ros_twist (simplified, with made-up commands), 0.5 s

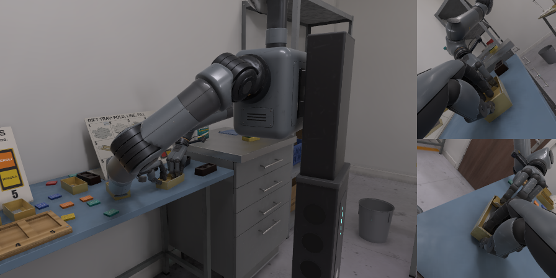R 487 -40 818, -1 3 -100, -14 99 3, 0, tips 17 40 123, 24 54 122, 6 53 125, -14 43 57. L 479 79 841, 5 -55 -83, 1 83 -55, 7, tips 17 -36 123, 25 -59 124, 6 -60 124, -13 -40 65. Base. Camera -266 852 1229, 54 -81 -21, -83 -55 -2

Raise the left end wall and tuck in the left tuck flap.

right_twist: {linear: {x: 0.000, y: 0.000, z: 0.000}, angular: {x: 0.00, y: 0.00, z: 0.00}}
right_gripper: {position: 0.000}
right_thumb: {thumb_x: 0.000, thumb_y: 0.000, thumb_z: 0.000}
right_index: {index_x: 0.000, index_y: 0.000, index_z: 0.000}
right_middle: {middle_x: 0.000, middle_y: 0.000, middle_z: 0.000}
right_ring: {ring_x: 0.000, ring_y: 0.000, ring_z: 0.000}
left_twist: {linear: {x: 0.000, y: -0.003, z: -0.013}, angular: {x: 0.46, y: 0.04, z: 0.00}}
left_gripper: {position: 0.002}
left_thumb: {thumb_x: 0.000, thumb_y: 0.000, thumb_z: 0.000}
left_index: {index_x: 0.000, index_y: 0.000, index_z: 0.000}
left_middle: {middle_x: 0.000, middle_y: 0.000, middle_z: 0.000}
left_ring: {ring_x: 0.000, ring_y: -0.001, ring_z: -0.005}
cmd_vel: {linear: {x: 0.000, y: 0.000}, angular: {z: 0.000}}
